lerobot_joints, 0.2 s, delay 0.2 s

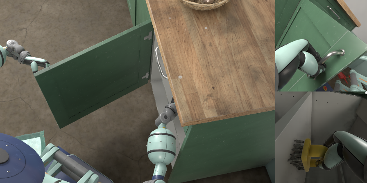R joints 49 26 -52 68 -25 -35 14, 798 -267 67, 70 -60 -39, 71 65 27, 20, tips 15 33 124, 21 60 126, 4 77 125, -12 60 122. L joints 79 71 -102 79 -8 76 149, 447 315 156, -58 -76 -29, -80 60 0, 0, tips 15 -42 123, 21 -47 125, 5 -47 122, -13 -49 122. Torso joints 6. Camera 21 -444 1483, 41 25 -88, 55 -83 2
{"right_j1.pos": 49.1, "right_j2.pos": 25.6, "right_j3.pos": -51.5, "right_j4.pos": 67.8, "right_j5.pos": -25.1, "right_j6.pos": -35.4, "right_j7.pos": 14.5, "right_grip.pos": 21, "right_thumb_x.pos": 15.5, "right_thumb_y.pos": 33.3, "right_thumb_z.pos": 124.3, "right_index_x.pos": 20.7, "right_index_y.pos": 59.9, "right_index_z.pos": 125.5, "right_middle_x.pos": 4.3, "right_middle_y.pos": 76.8, "right_middle_z.pos": 125.3, "right_ring_x.pos": -12.4, "right_ring_y.pos": 60.4, "right_ring_z.pos": 122.0, "left_j1.pos": 79.5, "left_j2.pos": 71.2, "left_j3.pos": -101.8, "left_j4.pos": 79.3, "left_j5.pos": -8.0, "left_j6.pos": 76.4, "left_j7.pos": 148.9, "left_grip.pos": 0, "left_thumb_x.pos": 14.6, "left_thumb_y.pos": -41.8, "left_thumb_z.pos": 123.0, "left_index_x.pos": 20.9, "left_index_y.pos": -47.1, "left_index_z.pos": 124.5, "left_middle_x.pos": 5.4, "left_middle_y.pos": -47.3, "left_middle_z.pos": 121.5, "left_ring_x.pos": -13.2, "left_ring_y.pos": -48.7, "left_ring_z.pos": 122.3, "t1.pos": 5.9}

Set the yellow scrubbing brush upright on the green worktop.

{"right_j1.pos": 49.1, "right_j2.pos": 25.6, "right_j3.pos": -51.5, "right_j4.pos": 67.8, "right_j5.pos": -25.1, "right_j6.pos": -35.3, "right_j7.pos": 14.5, "right_grip.pos": 0, "right_thumb_x.pos": 18.5, "right_thumb_y.pos": 59.8, "right_thumb_z.pos": 112.9, "right_index_x.pos": 19.8, "right_index_y.pos": 44.0, "right_index_z.pos": 119.3, "right_middle_x.pos": 4.3, "right_middle_y.pos": 67.9, "right_middle_z.pos": 123.3, "right_ring_x.pos": -12.4, "right_ring_y.pos": 62.4, "right_ring_z.pos": 122.0, "left_j1.pos": 79.6, "left_j2.pos": 71.0, "left_j3.pos": -101.9, "left_j4.pos": 79.1, "left_j5.pos": -8.3, "left_j6.pos": 76.3, "left_j7.pos": 149.2, "left_grip.pos": 1, "left_thumb_x.pos": 27.7, "left_thumb_y.pos": -77.8, "left_thumb_z.pos": 102.1, "left_index_x.pos": 18.0, "left_index_y.pos": -16.6, "left_index_z.pos": 104.7, "left_middle_x.pos": 5.2, "left_middle_y.pos": -42.1, "left_middle_z.pos": 118.0, "left_ring_x.pos": -11.5, "left_ring_y.pos": -42.0, "left_ring_z.pos": 118.8, "t1.pos": 5.9}
